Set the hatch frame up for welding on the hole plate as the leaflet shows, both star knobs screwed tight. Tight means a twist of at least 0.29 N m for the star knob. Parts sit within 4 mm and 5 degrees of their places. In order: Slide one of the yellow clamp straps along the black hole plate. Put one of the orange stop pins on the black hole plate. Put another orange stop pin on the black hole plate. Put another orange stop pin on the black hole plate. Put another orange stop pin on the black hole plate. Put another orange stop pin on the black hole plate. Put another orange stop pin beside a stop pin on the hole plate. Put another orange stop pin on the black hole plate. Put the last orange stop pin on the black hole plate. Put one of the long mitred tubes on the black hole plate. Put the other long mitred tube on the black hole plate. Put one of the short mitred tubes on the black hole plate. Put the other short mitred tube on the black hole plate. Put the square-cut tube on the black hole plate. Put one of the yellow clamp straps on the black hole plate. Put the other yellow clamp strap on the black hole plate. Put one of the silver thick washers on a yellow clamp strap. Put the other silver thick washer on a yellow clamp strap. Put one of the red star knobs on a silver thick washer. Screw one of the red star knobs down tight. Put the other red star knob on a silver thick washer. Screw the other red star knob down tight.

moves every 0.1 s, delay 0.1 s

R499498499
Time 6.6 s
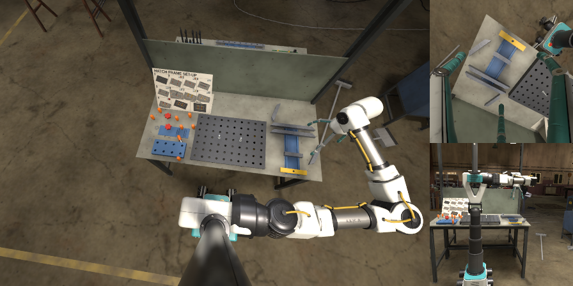C569 R635709335501600499400501510175t500404700i583548700m417548700e643653244

B501503502
B503510506
B507521511
B510532517
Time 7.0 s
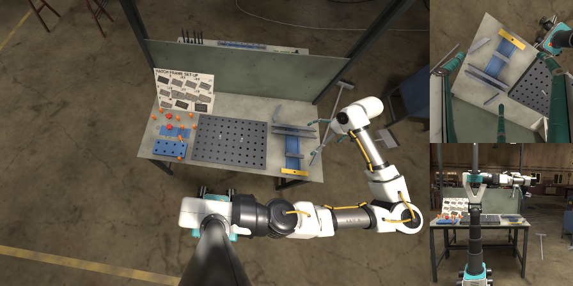C569 R634709335500600499401500510175t500404700i583548700m417548700e641653244

B513542522
B515550527
R493497499 B517556531
B518560533
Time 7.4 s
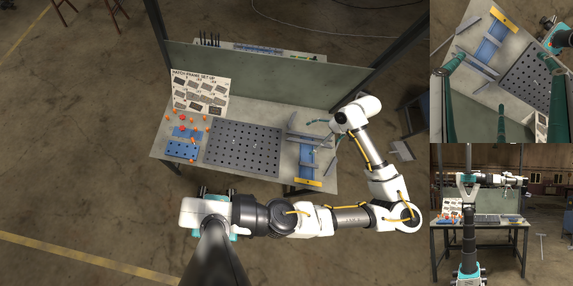C569 R631709335500600499400500510175t500404700i583548700m417548700e642653242

B519562535
B520563536
B519563535
B518561534
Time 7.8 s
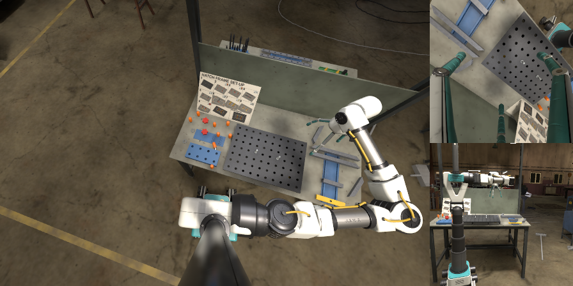C569 R634708335501600499400501510175t500404700i583548700m417548700e645653241

B517557532
R501499498 B516550528
B513542523
B511533519
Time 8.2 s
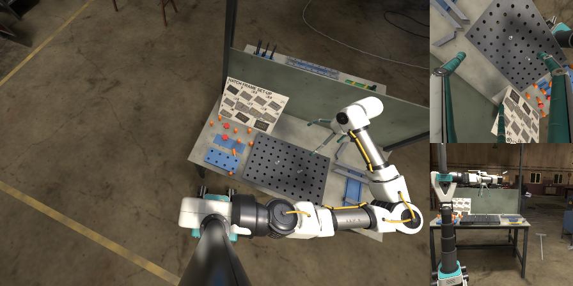C569 R636708334501600499400501510175t500404700i583548700m417548700e647653241

B508524514
B504513508
hold
hold
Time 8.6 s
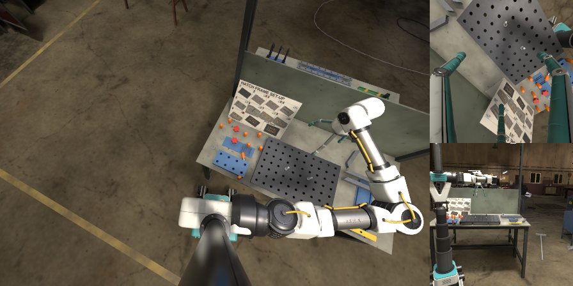C569 R638709334501600499401501510175t500404700i583548700m417548700e647653242

hold
hold
hold
hold
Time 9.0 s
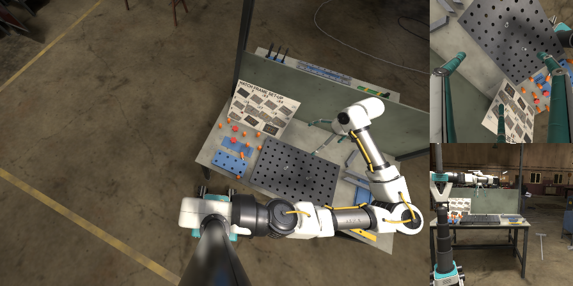C569 R636709335500600499401500510175t500404700i583548700m417548700e642653244

hold
hold
hold
hold
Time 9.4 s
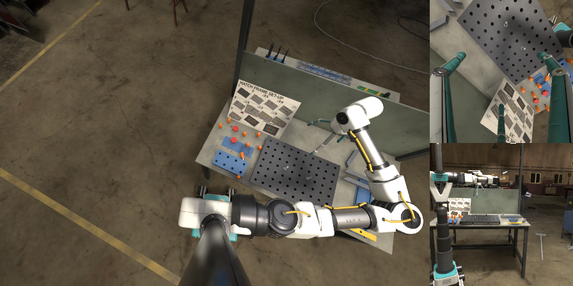C569 R635709335500600499400501510175t500404700i583548700m417548700e643653244

hold
Rt500522508i490495505m510494505
Rt500571515i470486512m529483512
Rt500614505i442472515m555467515
Rt500634474i431467509m565461509
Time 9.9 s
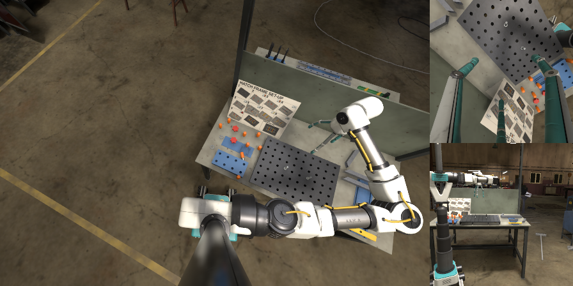C569 R635709335500600499400500510091t500474715i555535711m444532711e643653244

Rt500603459
Rt500556468i475488499m524486499
Rt500518487i487493498m512493498
Rt500506496i490494498m510494498
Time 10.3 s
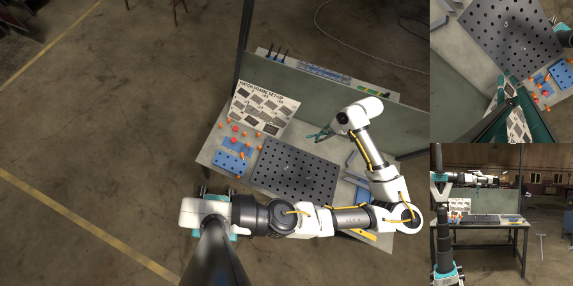C569 R635709335500600499401500510051t500577675i504510714m492503714e643653244

Rt500502498
Rt500483513i506503501m495505501
Rt500437535i536517501m465523502
Rt500392538i565531494m436540495
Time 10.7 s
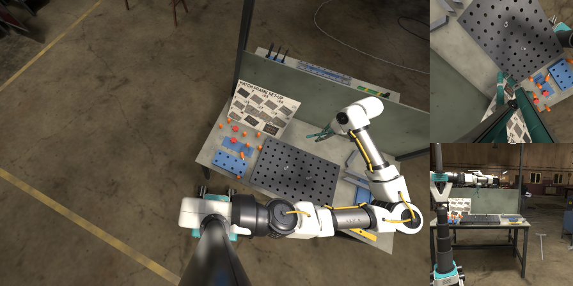C569 R635709335500600499401500510044t500555691i510513715m488506714e643653244

Rt500364515i563530490m439536490
Rt500396495i551525486m451529485
Rt500443488i527513489
Rt500475491
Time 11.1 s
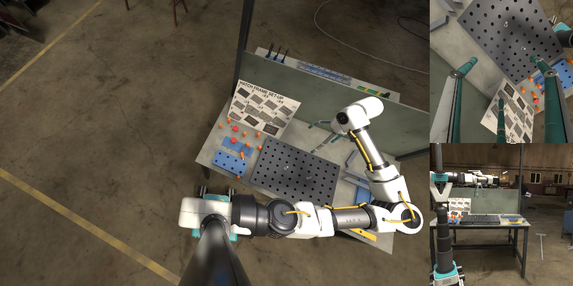C569 R635709335500600499401500510158t500419706i576544704m424543703e643653244

hold
hold
Ri501500500
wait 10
R498498499
hold
hold
hold
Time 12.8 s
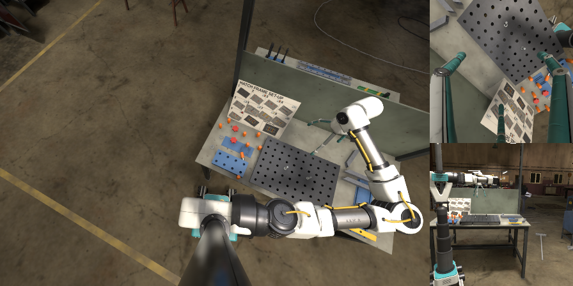C569 R635709335500600499401500510175t500404700i584548699m416548700e643653244

hold
R502503493501500499500
R507507487e500497483
R509509483501500498500e500494478
R509509482501500498500e497546488
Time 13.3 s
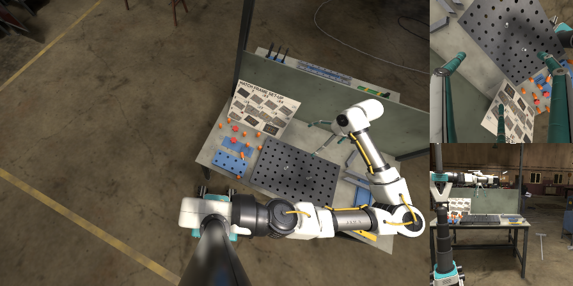C569 R637711332501600500401501510175t500404700i584548699m416548700e643652240

R509509483501499498500e494571495
R510510482501499497500
R513513478
R518516470502500496500
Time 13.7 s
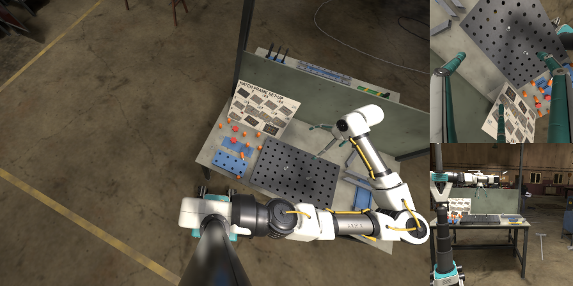C569 R640714327504600500401504509175t500404700i584548699m416548700e642650234

R521520466503500496500
R527526461503500495500
R531529457503499495500
R531528454504499494500
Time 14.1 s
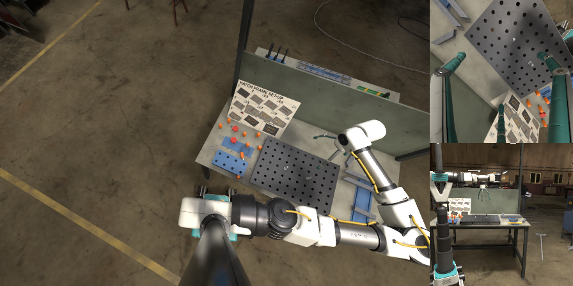C569 R649722316509600503401508509175t500404700i584548699m416548700e640645221

R530527452504499494500
R529526450504499494500
R530526449503500494500
R531526449503500493500
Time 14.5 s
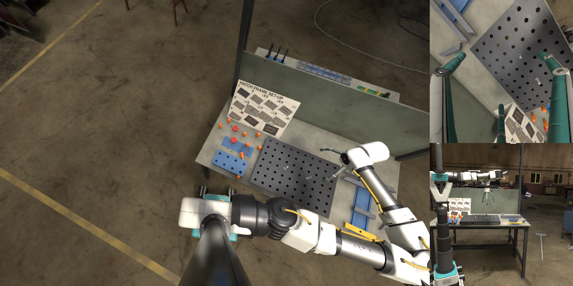C569 R658730303514599507401514509175t500404700i584548699m416548700e636639209

R531525449504500493500
R529523450504499492500
R526521449505499491500
R522518449506499489500
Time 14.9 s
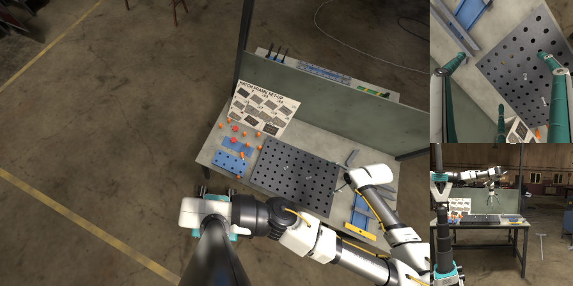C569 R669739287522597511403521509175t500404700i584548699m416548700e629633198

R519515450508498487500
R515511449509498484500
R512507448510498482500
R509505446511498481500
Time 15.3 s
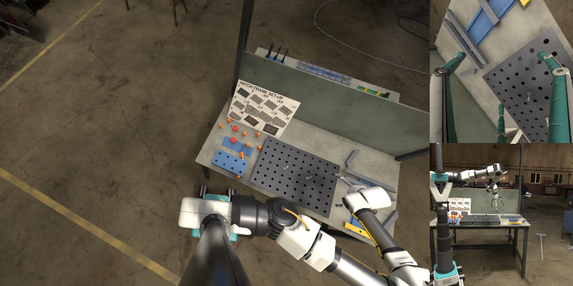C569 R677743271536591519407535510175t500404700i584548699m416548700e621628186

R508505445511498481500
R508505445511497481500
R509506446511497480500
R509506447511498480500
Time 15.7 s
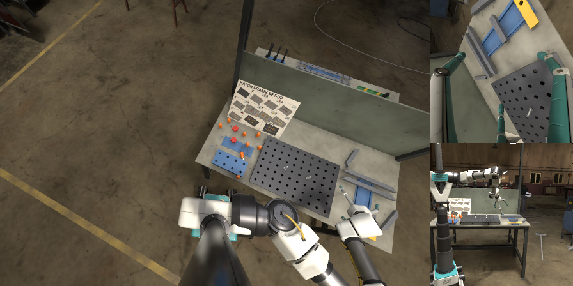C569 R683744254554578531416553513175t500404700i584548699m416548700e604638167

R507507447511497480500
R504510448511497480500
R500517445511495480500
R495526440512494479500
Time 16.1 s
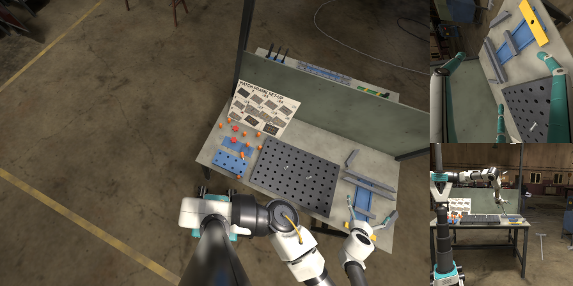C569 R689742243569561538429568520175t500404700i584548699m416548700e594641160

R491532441514493478500
R488535450515492478500
R486533463514493480500e497553495
R486528473511496482500e501564501
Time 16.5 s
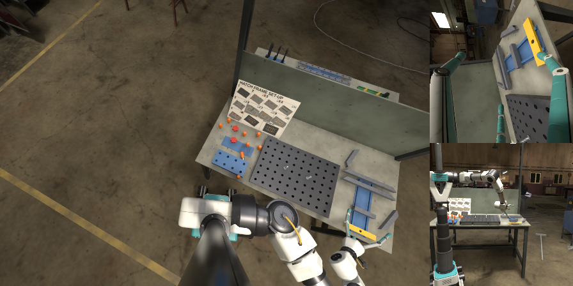C569 R688750225580534549448581529175t500404700i584548699m416548700e592650158

R483525477508498485500
R478525477507499486500
R470526475507500487500e503534504
R460532472508501485500
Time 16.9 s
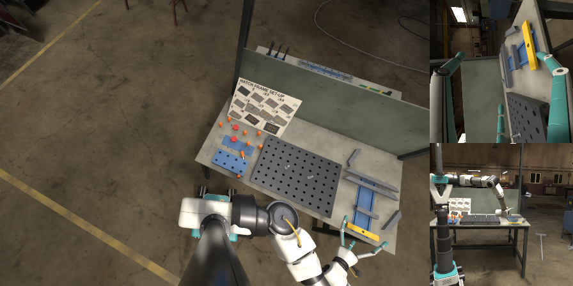C569 R685750219581524554454583531175t500404700i584548699m416548700e591653158

R447544464509502483500
R433556455510502481500
R421569448511502480500
R410582442512501478500e504505502
R402593439513501477500e504509502
R396603436513501476500e504514502
R393612436e504521503
R391621436514501475500e504527503
R390627436e504532503
R389632435e504535504
R388633435e504536504
Re504536504
Re504536504
Re504536504
Re504536504
Re504536504
Re504536504
Re504536504
Re504536504
R499498501500500500500
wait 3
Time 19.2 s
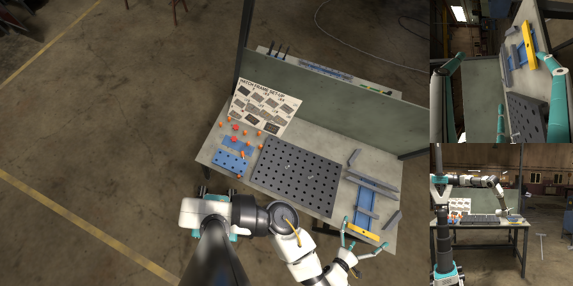C569 R685750219580524554454583531175t500404700i584548699m416548700e592652158

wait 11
B498501500
B491503500
B480507500
B468511500
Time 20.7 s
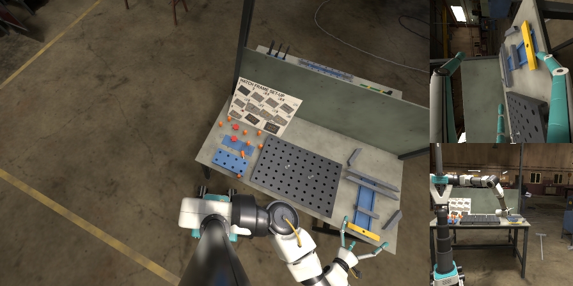C569 R685750218580525554454583531175t500404700i584548699m416548700e591652156

B458515500
B450517500
B443519500
B439520500
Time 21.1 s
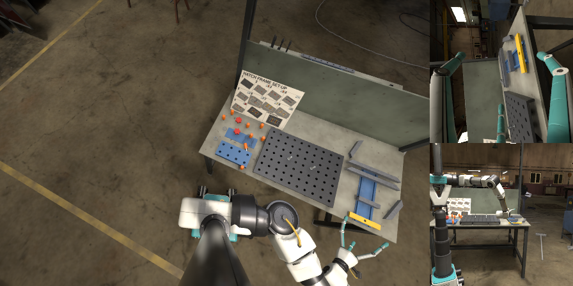C569 R684750219580524554454583531175t500404700i584548699m416548700e589652157

B438521500
B439520500
B441519500
B446518500
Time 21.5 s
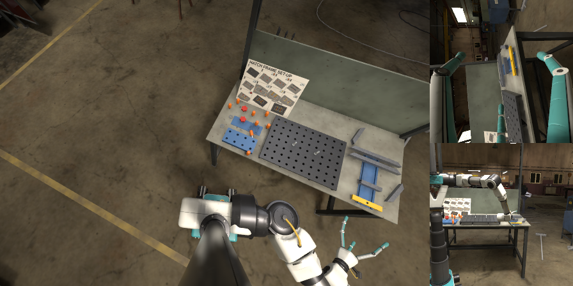C569 R685750219580524554454583531175t500404700i584548699m416548700e590652155

B453516500
B463512500
B473509500
B484505500
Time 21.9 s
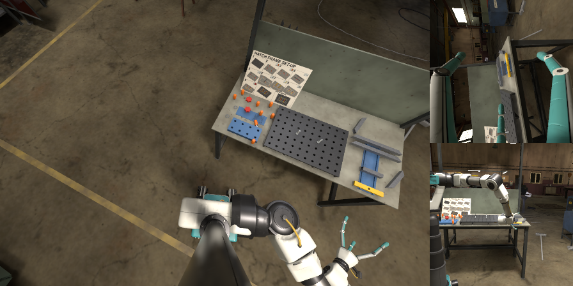C569 R686750220580524554454583531175t500404700i584548699m416548700e593652159

hold
hold
hold
hold
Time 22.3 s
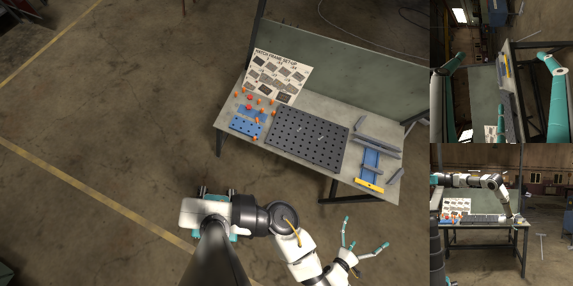C569 R686750219580524554454583531175t500404700i584548699m416548700e593652158

hold
hold
hold
hold
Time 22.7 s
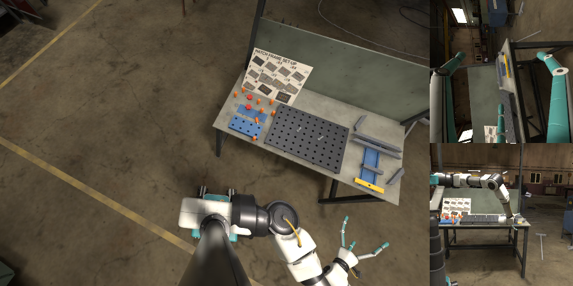C569 R685750219580524554454583531175t500404700i584548699m416548700e592652158

hold
hold
R500496503
R503491505500499499500
R508485508500499498500e514492508
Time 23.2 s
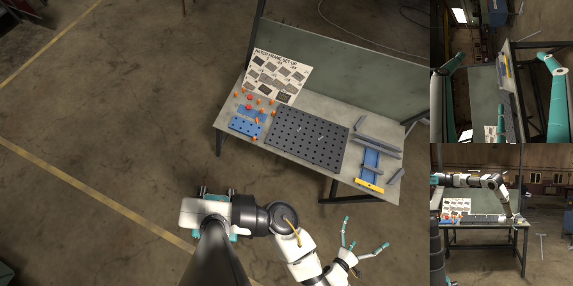C569 R686749219580524554454583531175t500404700i584548699m416548700e592651158

R512479513500498497500e520487512
R516473519501497496500e527482517
R518468524501496496500e530478521
R519465530501495495500e533475525
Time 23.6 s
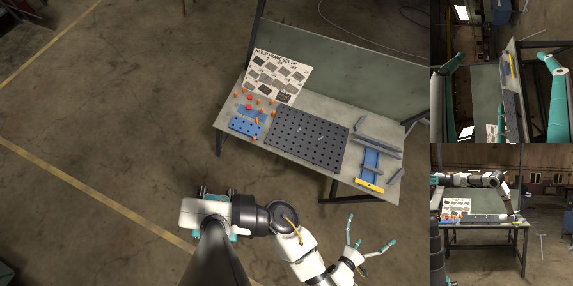C569 R690742224579521557456585530175t500404700i584548699m416548700e598645162

R519464536501495495500e537474531
R518465543502494496500e540474537
R516469549502494496500e543475543
R512475554503494497500e544479549
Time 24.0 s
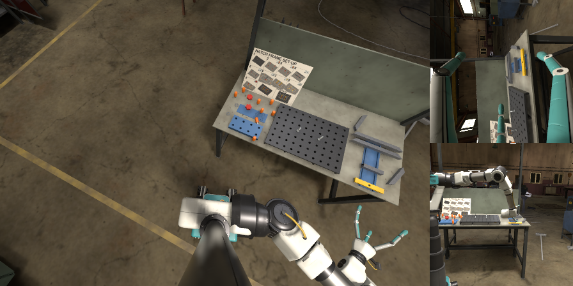C569 R697730237576517562458586528175t500404700i584548699m416548700e610635172

R508482557503495498500e545483554
R503491558503495499500e544489559
R500498556503496500500e543496562
R498505553503497500500e541504564
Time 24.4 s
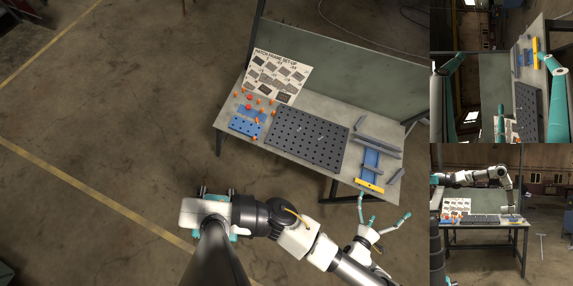C569 R699725255573514567457586528175t500404700i584548699m416548700e623629190

R495513549503498500500e538512564
R492521543503499500500e535521563
R487530535e531530560
R485535527502502501500e526536556
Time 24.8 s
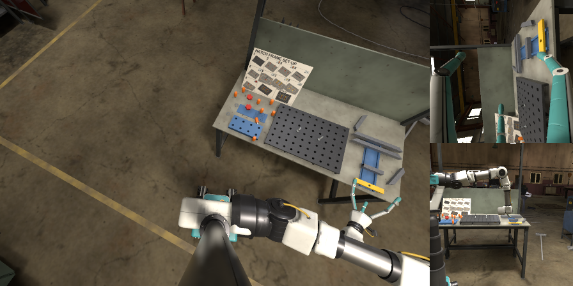C569 R697732270571512569456585530175t500404700i584548699m416548700e635633209

R485537518502504500500e521541551
R487535510503505498500
R489532503503505496500
R489530497503505495500
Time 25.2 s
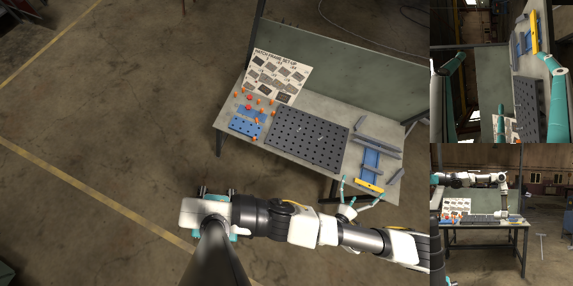C569 R693742274573510567458584533175t500404700i584548699m416548700e639643221

R488529491502506495500
R487529486502506495500
R486526482501507496500
R486524480501507496500e498538512
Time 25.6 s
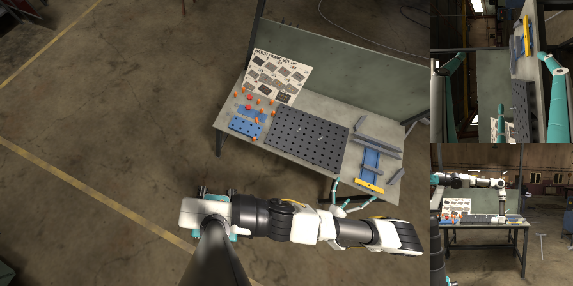C569 R690753270578504562465586538175t500404700i584548699m416548700e641660230

R486520479500506496500e497533503
R488517479500506497500
R489514481500505497500
R492509486500504498500
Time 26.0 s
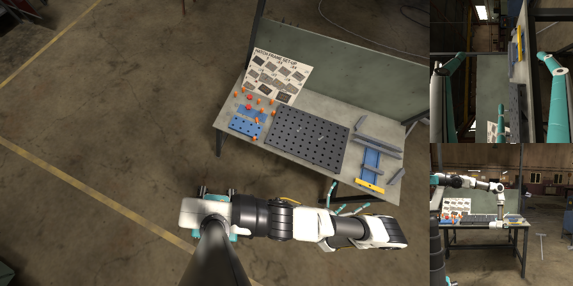C569 R686758264582501557470587540175t500404700i584548699m416548700e641667231

R494506491
R496502495
hold
hold
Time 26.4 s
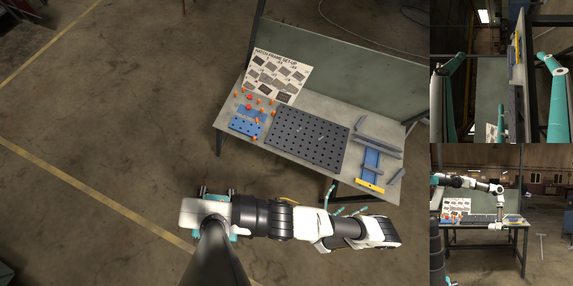C569 R685760261583500555472587541175t500404700i584548699m416548700e640671230

hold
R499499500
hold
hold
R498498500
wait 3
R500506503
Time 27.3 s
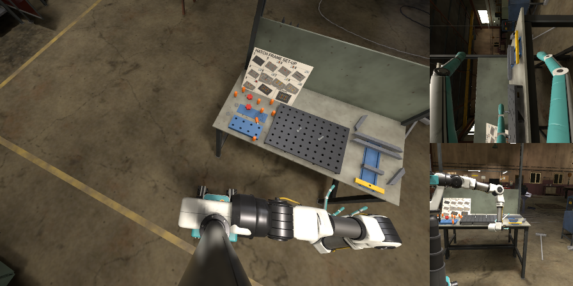C569 R685760261583500555472587541175t500404700i584548699m416548700e640671230

R502514506
R504524509
R506529511
R505531512
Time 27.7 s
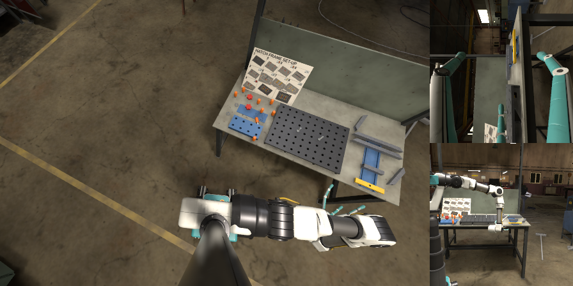C569 R686765262583500555473587541175t500404700i584548699m416548700e639675231

R504531513
R503528512500501500500
R503524510
R502519509
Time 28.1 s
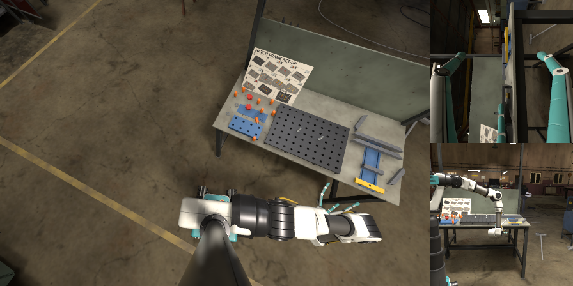C569 R688775266583500555473587541175t500404700i584548699m416548700e637684232

R502515507500500500500
hold
R500504502
hold
